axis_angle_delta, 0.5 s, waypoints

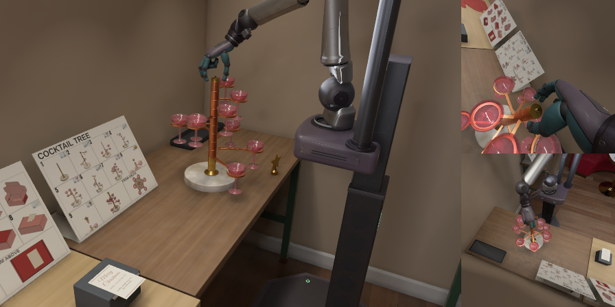R 504 10 426, 0 1 -100, 81 59 0, 51, tips 15 14 125, 24 79 126, 7 80 125, -10 40 66, -22 39 59. Base. Camera -151 1326 775, 37 -84 -41, -90 -42 6

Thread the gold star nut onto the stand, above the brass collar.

position: -0.5 -1.3 5.0; gripper: 5.1; thumb: 0.0 0.0 0.0; index: 0.0 0.0 0.0; middle: 0.0 0.0 0.0; ring: 0.0 0.0 0.0; little: 0.0 0.0 0.0
base: 0.0 0.0 0.0
